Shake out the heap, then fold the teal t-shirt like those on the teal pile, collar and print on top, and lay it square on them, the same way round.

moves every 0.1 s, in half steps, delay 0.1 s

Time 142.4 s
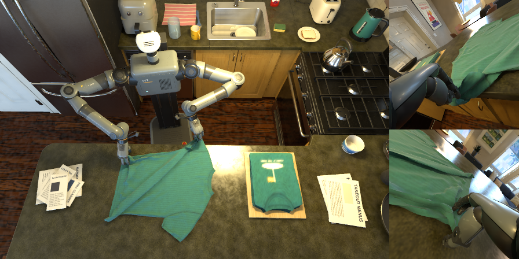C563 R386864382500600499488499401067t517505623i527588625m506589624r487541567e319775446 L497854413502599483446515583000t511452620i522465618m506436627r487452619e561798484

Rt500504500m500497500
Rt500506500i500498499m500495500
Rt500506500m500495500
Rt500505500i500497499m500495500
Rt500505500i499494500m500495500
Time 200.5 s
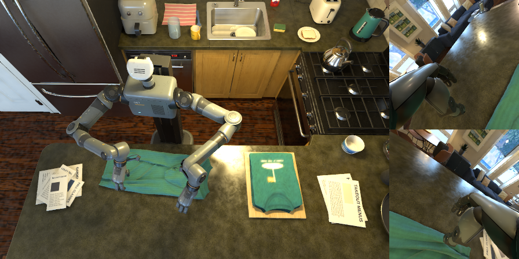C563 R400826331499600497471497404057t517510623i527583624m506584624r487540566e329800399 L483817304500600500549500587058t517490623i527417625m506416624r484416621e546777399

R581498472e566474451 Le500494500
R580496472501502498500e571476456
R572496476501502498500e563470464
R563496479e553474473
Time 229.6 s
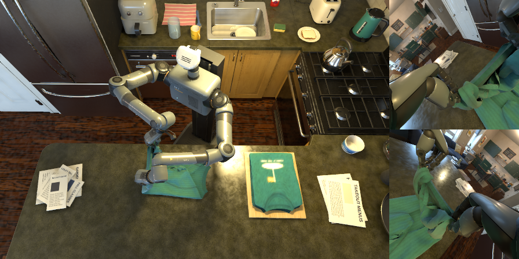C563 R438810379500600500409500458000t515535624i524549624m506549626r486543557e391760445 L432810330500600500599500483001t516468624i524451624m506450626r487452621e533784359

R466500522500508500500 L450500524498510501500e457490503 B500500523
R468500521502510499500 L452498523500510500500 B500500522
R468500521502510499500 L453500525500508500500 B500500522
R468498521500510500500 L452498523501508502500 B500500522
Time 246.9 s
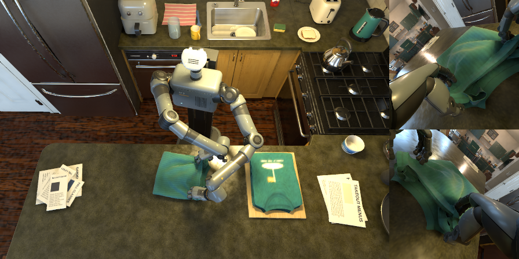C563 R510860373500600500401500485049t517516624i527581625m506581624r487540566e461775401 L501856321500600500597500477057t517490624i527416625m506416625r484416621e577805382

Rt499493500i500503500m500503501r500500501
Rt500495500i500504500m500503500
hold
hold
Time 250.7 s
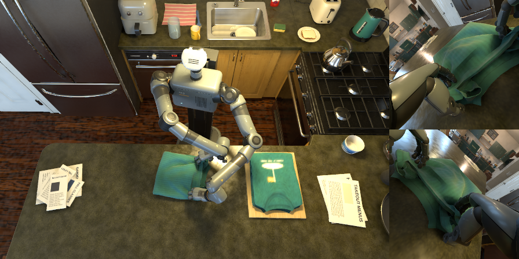C563 R510863373499600500401499485057t517510624i527584625m506584624r487540566e461779401 L502863321499600500597501477057t517490624i527417625m506416625r484416621e577807382

Rt500502500i500497501m500499501 Lt500497500i500500499m500502500r500502500
Rt500504500i499495500m500496501 Lt500495500i500502499m500505500r500505500
Rt500504500m500495501 Lt500495500i500504499
Rt500504500m500495500 Lt500496500i500505500m500505500r500505500
Rt500504500i500495500m500495500 Lt500496500i500505500m500505500r500505500
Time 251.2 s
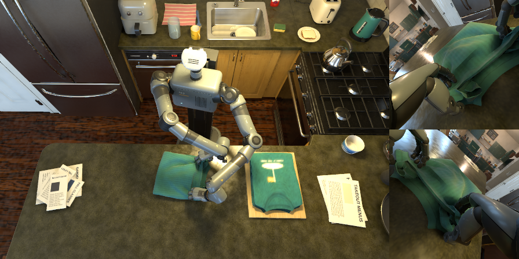C563 R510863373499600500401499485051t517513624i527581625m506581625r487540566e461779401 L502863321499600500597501477051t517486624i527418624m506419624r484420621e577807382

R502504499t500504500m500494500 Lt500496500i500505500m500505500r500505500
R502506499t500504500i500495500 Li500505500m500505500r500505500
Rt500504500i500495500m500494500 L502506499t500496500i500505500m500505500r500505500
Rt500504500i500495500m500494500 Li500505500m500505500r500505500
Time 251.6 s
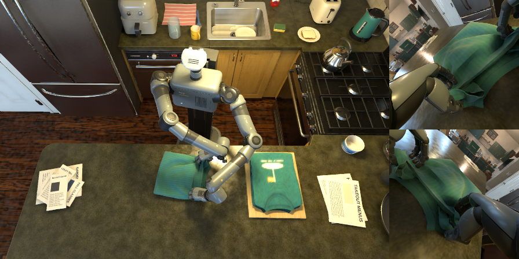C563 R510863373499600500401499485043t517518624i526578625m506576625r487540566e461779401 L502863321499600500597501477042t517482624i526424624m506424624r485426621e577807382

Rt500504500i500495500m500494500 L501508498t500496500i500504500m500505500r500505500
Rt500504500i500495500m500494500 Lt500496500i500504500m500504500r500505500
Rt500505500i500495500m500494500 Lt500496500i500504500m500504500r500505500
Rt500505500i499495500m500494500 Lt500496500i500504500m500504500r500505500
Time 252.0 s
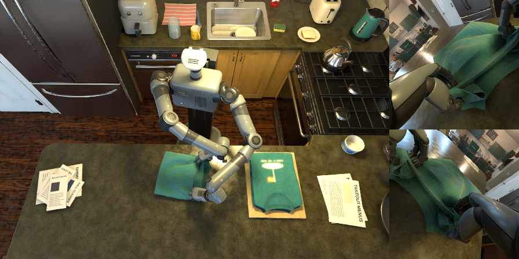C563 R510863373499600500401499485034t517522624i526574625m506570625r487540566e461779401 L502863321499600500597501476033t517478624i526428624m506428624r486432621e576807382

Rt500505500i499494500m500493500 Lt500496500i500504500m500504500r500505500
R502506499t500505500i499494500m500493499 Lt500495500i500504500m500504500r500505500
Rt500505500i499493500m500493499 Lt500495500i500505500m500504500r500505500
Rt500506499i499493499m500493499 L504508499t500495500i500505500m500504501r500505500
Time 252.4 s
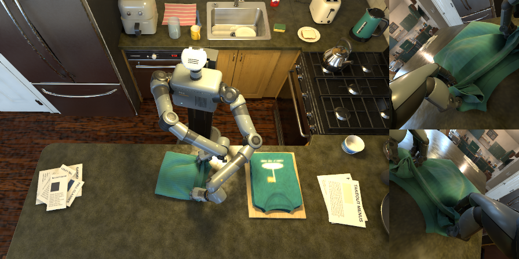C563 R510863373499600500401499485023t517527624i526569625m506564625r487540566e461779401 L502863321499600500597501476025t517473624i525432625m506432624r486438621e576807382

Rt500506499i499492499m500494499 Lt500495500i500505500m500504501r500505500
Rt500506499i500497499m500494499 L503508497t500494500i500505500m500505500r500505500
Rt500505500m500495500 Lt500494500i499506500m500506500r500505500
Rt500505500m500495500 Lt500493500i499506500m500506500r500505500
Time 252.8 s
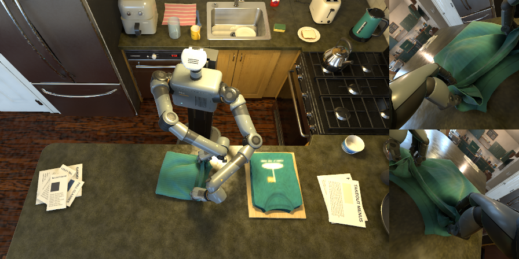C563 R510863373499600500401499485013t517531624i525565625m506557624r487540566e461779401 L502863321499600499597501477016t517469624i525437625m506436625r487445621e577807382

Rt500505500i500499500m500495500 Lt500493499i499507499m500506499r500505500
Rt500507499m500494499 Lt500492499i499508499m500506499r500505500
Rt500505499m500497499 Lt500492499i499507499m500506500
Rt501509498i500495499m500495498r500500499 Lt500496499i499507499m500505500
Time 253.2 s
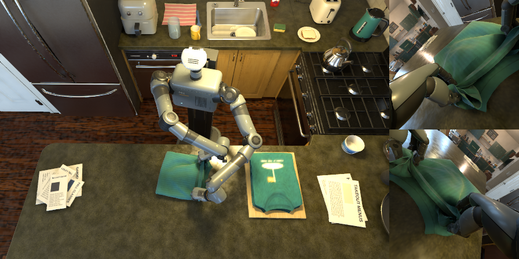C563 R510863373499600500401499485011t517533625i525566625m506554626r487540566e461779401 L502863321499600499597500477005t517464624i524443625m506442624r487451621e577807382

Rt501513496i499493498m500493496r500500497 Lt500498499i500502499m500506500
Lt500491498i500505499m500502499r500499500
Rr500500497 Lt501486496i499506497m500502498
R502504499r500500497 Lt501484495i499508497m500502498
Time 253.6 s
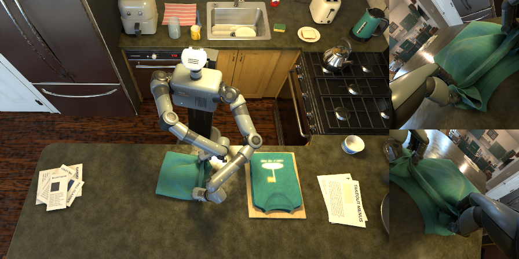C563 R510863373499600500401499485006t517536624i525564624m506553625r487540564e461779401 L502863321499600499597500477004t517465625i524444626m506445625r487452621e577807382

Rr500500497
Rr500500497 Lt501486496
Rr500500497
hold
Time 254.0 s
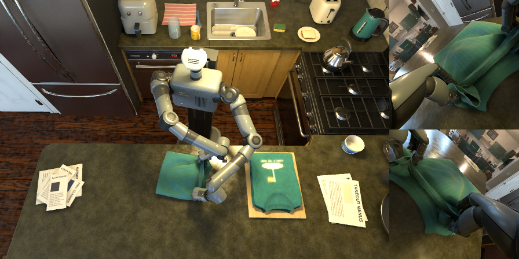C563 R510863373499600500401499485006t517536624i525564624m506553625r487540560e461779401 L502863321500600499597500477002t517462624i524444625m506444625r487451621e577807382

Rt502518494i499492498m500491496r500501499 Lt502479493i499513496m500506498
Rt504530487i499485496m500485492r500502500 Lt504467485i498520492m500510496
Rt505539479i498480493m500480488r500502499 Lt506458476i498526487m500513493
Rt505538478m500479487 Lt507457476i498527487r500501500
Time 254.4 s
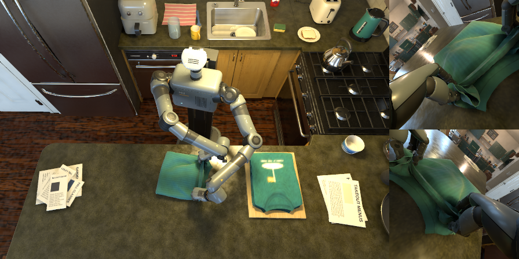C563 R510863373499600500401499485003t517538624i525562624m506553625r487541558e461779401 L502863321500600499597500477002t517462625i524444626m506444625r487451621e577807382

hold
Rr500500499
Rm500478487
R499506498
Ri499482492
hold
Rt505538479
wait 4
R499502498 L499504498
R498496499 L499500498502500499500
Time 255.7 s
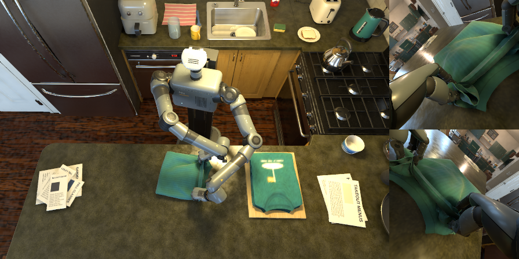C563 R510863373499600500401499485002t517539623i525561624m506554625r486542557e461779401 L502863321500600499597500477001t517461624i524444626m506444625r487451622e577807382

R496490499 L498494499
R496486499 L496486501
R496480501 L496480501
R494476502 L494476502m500513494
